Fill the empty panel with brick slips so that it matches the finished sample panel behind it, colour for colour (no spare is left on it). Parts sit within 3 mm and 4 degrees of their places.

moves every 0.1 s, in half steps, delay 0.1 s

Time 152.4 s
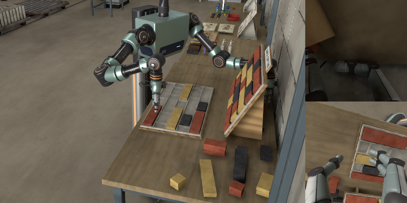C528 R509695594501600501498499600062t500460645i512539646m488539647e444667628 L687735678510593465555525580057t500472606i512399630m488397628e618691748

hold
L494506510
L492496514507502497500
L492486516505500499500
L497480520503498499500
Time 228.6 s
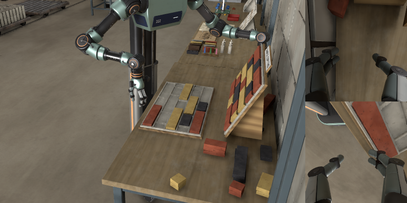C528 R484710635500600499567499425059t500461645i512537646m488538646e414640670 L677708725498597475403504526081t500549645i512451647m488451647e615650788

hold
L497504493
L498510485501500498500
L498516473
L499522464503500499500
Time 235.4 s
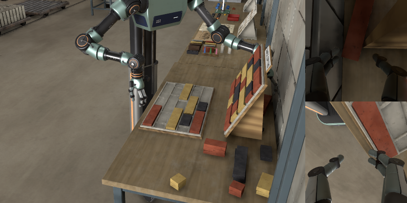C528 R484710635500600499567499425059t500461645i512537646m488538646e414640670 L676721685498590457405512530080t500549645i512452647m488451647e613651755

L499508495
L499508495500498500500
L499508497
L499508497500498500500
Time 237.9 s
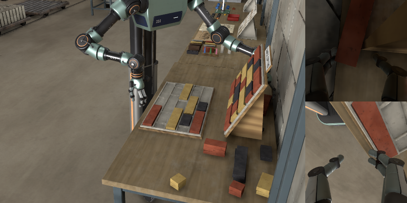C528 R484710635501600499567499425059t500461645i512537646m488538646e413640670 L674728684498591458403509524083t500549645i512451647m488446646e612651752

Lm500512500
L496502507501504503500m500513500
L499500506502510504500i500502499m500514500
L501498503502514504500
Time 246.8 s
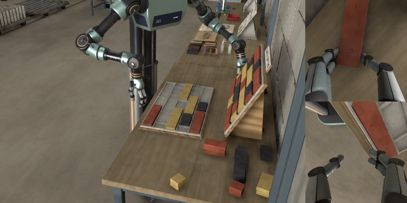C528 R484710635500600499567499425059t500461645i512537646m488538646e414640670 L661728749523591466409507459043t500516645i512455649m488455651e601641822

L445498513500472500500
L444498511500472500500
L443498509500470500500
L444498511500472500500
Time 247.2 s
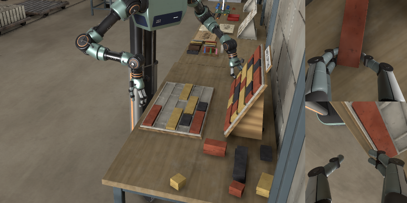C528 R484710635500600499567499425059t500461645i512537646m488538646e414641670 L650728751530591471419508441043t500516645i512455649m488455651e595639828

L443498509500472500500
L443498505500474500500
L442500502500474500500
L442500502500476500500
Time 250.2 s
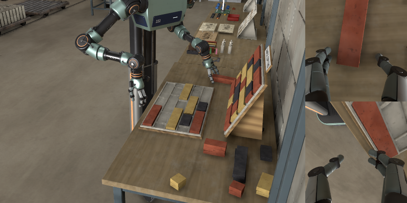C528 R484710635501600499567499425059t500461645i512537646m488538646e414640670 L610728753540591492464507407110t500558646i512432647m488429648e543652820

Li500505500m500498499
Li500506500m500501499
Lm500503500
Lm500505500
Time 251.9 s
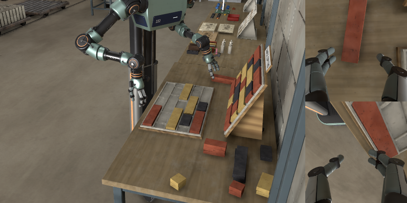C528 R484710635501600499567499425059t500461645i512537646m488538646e414640670 L610717752540591491464507407102t500560646i512441647m488441647e545651823

L535438428502516501500
L539450414500520500500
L538458411500522500500
L538458415500522500500
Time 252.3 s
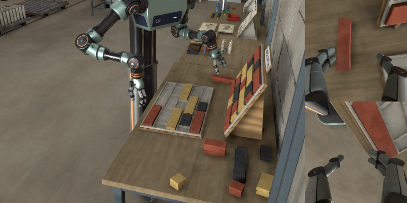C528 R484710635501600499567499425059t500461645i512537646m488538646e414641670 L617705736539591487452508413102t500560646i512441647m488441647e551660812

L533464427500520500500
L529470441500520500500
L523478455500520500500
L516484470500518500500
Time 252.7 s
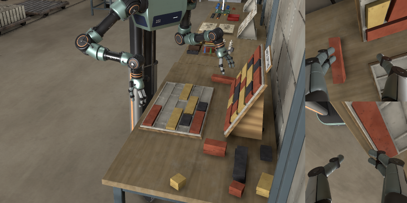C528 R484710635501600499567499425059t500461645i512537646m488538646e414640670 L624698722536591481440508421102t500560646i512441647m488441647e558668795

L508492486
hold
hold
hold
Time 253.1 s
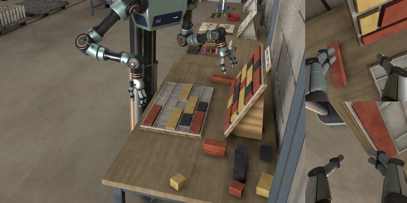C528 R484710635500600499567499425059t500461645i512537646m488538646e414640670 L625697718535591479435508425102t500560646i512441647m488441647e562669791

hold
R499508502 L499500502
R502518501
R514512497500496500500
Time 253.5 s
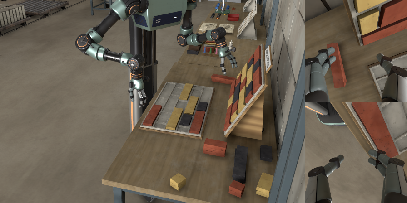C528 R484711635500600499567499425059t500461645i512537646m488538646e414641671 L625697718535591479435508425102t500560646i512441647m488441647e562669791

R528498489500490500500
R552494476500486500500
R575496466500482500500
R586498463499480502500
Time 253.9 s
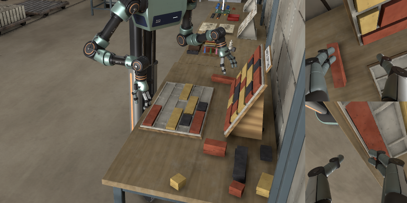C528 R491712631501600499572499431059t500461645i512537646m488538646e423652675 L625697719535591479435508425102t500560646i512441647m488441647e562669791

R587498464499478502500
R587496464498476499500
R586496463498476499500
R573496469497478501500
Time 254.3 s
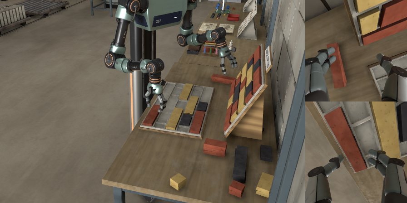C528 R510712623501600499582499443059t500461645i512537646m488538646e451666677 L625697718535591479435508425102t500560646i512441647m488441647e561669791

R561496477499478502500
R545498483500480500500
R531498488498482499500
R516498493
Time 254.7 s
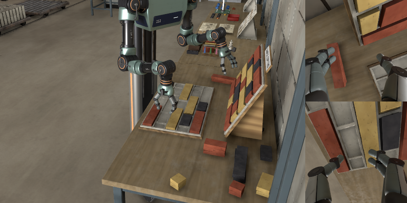C528 R522712618500600500590500457059t500461645i512537646m488538646e469669675 L625697719535591479435508425102t500560646i512441647m488441647e561669791

hold
R497498501500500500500
hold
hold
B499500504
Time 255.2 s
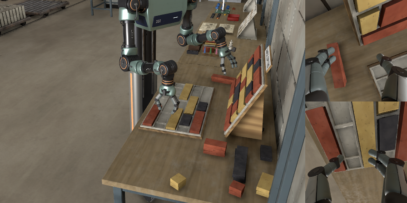C528 R523712617501600499591499459059t500461645i512537646m488538646e472669675 L625697719535591479435508425102t500560646i512441647m488441647e561669791

B498500511
B497499520
B497499528
R498498503 B495499536
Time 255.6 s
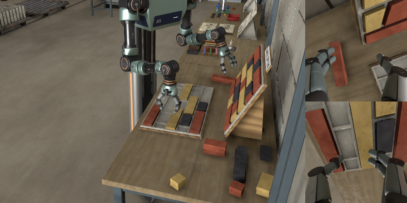C528 R526712618501600499593499462059t500461645i512537646m488538646e473669674 L625697722536591480437508423102t500560646i512441647m488441647e560669793

B494498544
B493498551
B493498559
B491498564
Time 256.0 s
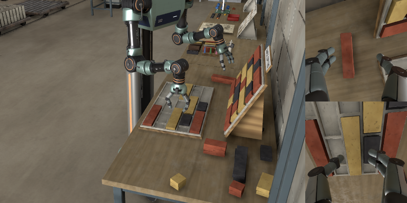C528 R540712623501600499596499474059t500461645i512537646m488538646e481669672 L625697739538591485447508416102t500560646i512441647m488441647e551669801

B491497568
B490497574
B490497577
B489497582
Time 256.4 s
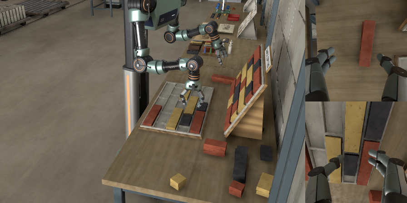C528 R560712634501600499600499493059t500461645i512537646m488538646e493669671 L621697764540591493465508407102t500560646i512441647m488441647e537669811

L499498502498500499500 B489496584
B489496585
L497498501 B488496586
B488497588
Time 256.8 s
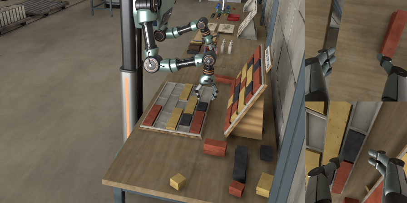C528 R582712653501600500598499517059t500461645i512537646m488538646e507669672 L610697794541591502488507401102t500560646i512441647m488441647e516669820

B489497584
B489497583
B489496582
B490497578
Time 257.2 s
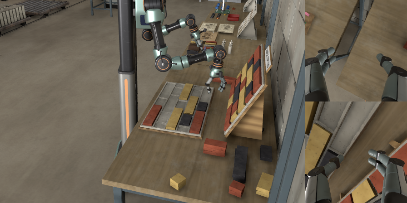C528 R598712677501600500591499541059t500461645i512537646m488538646e521669677 L590697821539591512513507401102t500560646i512441647m488441647e493669823

B491497572
B491497570
B491497564
B492498557
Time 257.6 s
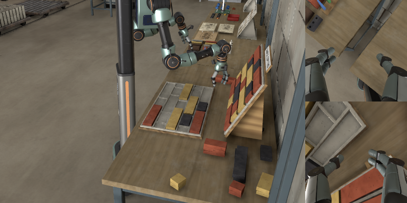C528 R607712701501600500580499560059t500461645i512537646m488538646e532669684 L569697839536591520534507406102t500560646i512441647m488441647e474669820

B493499549
B495499542
B496499535
B496499527
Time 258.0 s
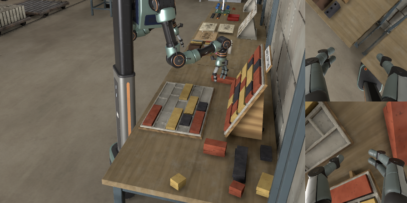C528 R610712718501600500570499571059t500461645i512537646m488538646e539669691 L551697850533591525548507412102t500560646i512441647m488441647e461669816

B497499519
B499499510
hold
hold
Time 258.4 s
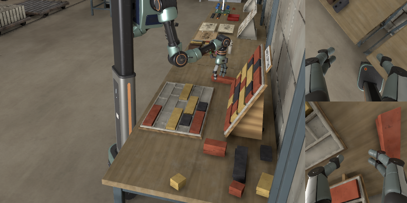C528 R611712725501600500566499575059t500461645i512537646m488538646e541669693 L544697853531591527553507415102t500560646i512441647m488441647e456669814

hold
hold
hold
R509498512500492500500
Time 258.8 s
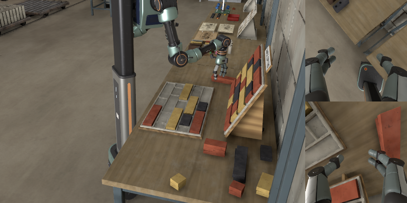C528 R611712725501600500566499575059t500461645i512537646m488538646e541669693 L545697853531591527553507415102t500560646i512441647m488441647e456669814

R525498527500484500500
R545498549500480500500
R556500562500478500500
R559500569500476500500
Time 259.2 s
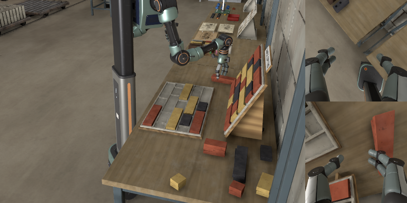C528 R616712730501600500559499581059t500461645i512537646m488538646e546668700 L544697852531591527553507415102t500560646i512441647m488441647e456669814

R556498565501478498500
R547496554501482498500
R533496539501488498500
R516496519501494498500
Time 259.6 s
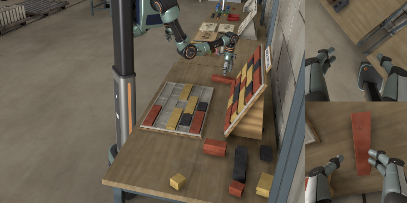C528 R628712744500600501546499589059t500461645i512537646m488538646e557662713 L545697853531591527553507415102t500560646i512441647m488441647e456669814

hold
hold
R498498499
R498500499
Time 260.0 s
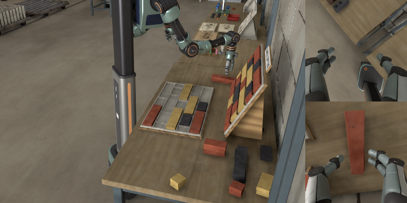C528 R631712746501600501543499590059t500461645i512537646m488538646e559661715 L545697853531591527553507415102t500560646i512441647m488441647e456669814

R500510500
R498522499
R498530499
R497538498
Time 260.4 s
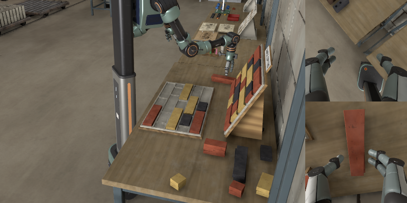C528 R631714746501600501543499590059t500461645i512537646m488538646e559661715 L545697853531591527553507415102t500560646i512441647m488441647e456669814

R499536497
R499534497
R499524497
R497516498
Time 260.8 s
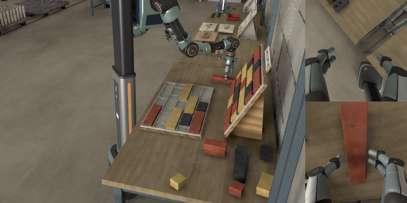C528 R631722746501600501543499590059t500461645i512537646m488538646e559661715 L545697853531591527553507415102t500560646i512441647m488441647e456669814

hold
hold
hold
Rt500508500i500492500m500492500
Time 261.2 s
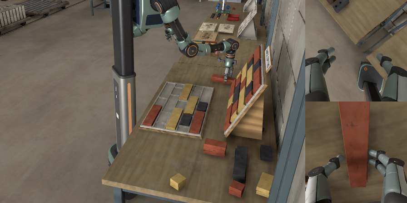C528 R631724746501600501543499590059t500461645i512537646m488538646e558661715 L545697853531591527553507415102t500560646i512441647m488441647e456669814

Rt500503500i500498500m500498500
Rt500512498i500491499m500491499
Rt500504500i500500501m500495500
Rt500504500i500501500m500499500
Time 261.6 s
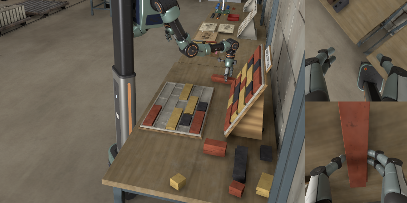C528 R631724746501600501543499590047t500468645i512533646m488533646e558661715 L545697853531591527553507415102t500560646i512441647m488441647e456669814

Rt500506499i500494499m500495499
Rt500518495i500485497m500486497
Rt500527490i500477494m500477494
Rt500527490m500477494
R498498499t500528490i500477494m500476494
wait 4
R499498497
hold
hold
R499490497
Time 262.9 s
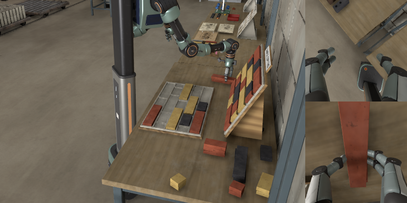C528 R631725746501600501543499590044t500471644i512532646m488531646e558661715 L545697853531591527553507415102t500560646i512441647m488441647e456669814

R497478498
R495466497
R490460496500502500500
R473460491500508500500
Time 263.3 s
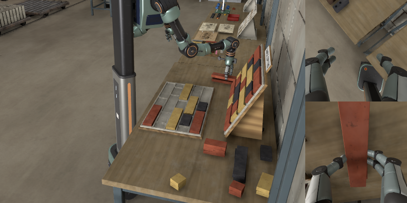C528 R630720745501600501543499590044t500471645i512532646m488531646e558661714 L545697853531591527553507415102t500560646i512441647m488441647e456669814

R456466485500516500500
R444480480500524500500
R440492475500528500500
R441498473500530500500
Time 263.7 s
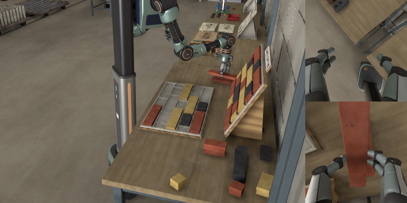C528 R621715742501600501555498584044t500471645i512532646m488531646e551665712 L545697853531591527553507415102t500560646i512441647m488441647e456669814

R442498472499532502500
R444498468499534502500
R445500464500534500500
R448498459500534500500
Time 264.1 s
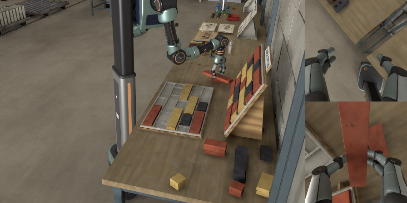C528 R610716736501600500573499568044t500471645i512532646m488531646e540669706 L545697853531591527553507415102t500560646i512441647m488441647e456669814

R453496455500536500500
R459494452500536500500
R464496448499536502500
R469496443499536502500
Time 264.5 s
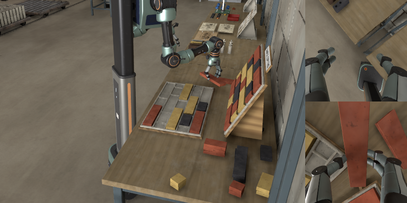C528 R600715727502600500588499547044t500471645i512532646m488531647e531671696 L545697853531591527553507415102t500560646i512441647m488441647e456669814

R473496444500536500500
R475496440500538500500
R478496440500536500500
R480496441500536500500
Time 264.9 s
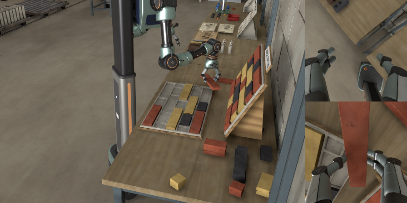C528 R595715715501600500598499522044t500471645i512532646m488531647e527669680 L545697853531591527553507415102t500560646i512441647m488441647e456669814

R477498441500534500500
R477498441500534500500
R478498440500532500500
R480500441500532500500
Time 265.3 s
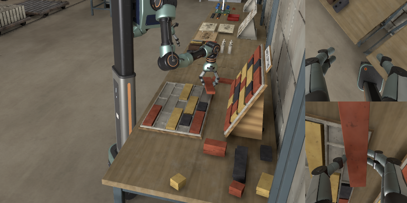C528 R591716703501600499600499497044t500471645i512532646m488531647e526662661 L545697853531591527553507415102t500560646i512441647m488441647e456669814

R481506444500530500500
R485518460500526500500
R489528477500520500500
R492526490500512500500
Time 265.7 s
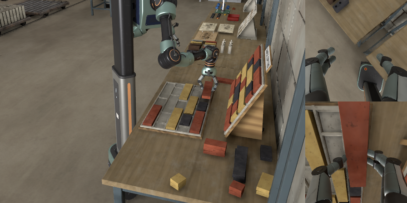C528 R588719693501600499597499477044t500471645i512531646m488531647e526650645 L545697852531591527553507415102t500560646i512441647m488441647e456669814

R495518497
R497508501
hold
hold
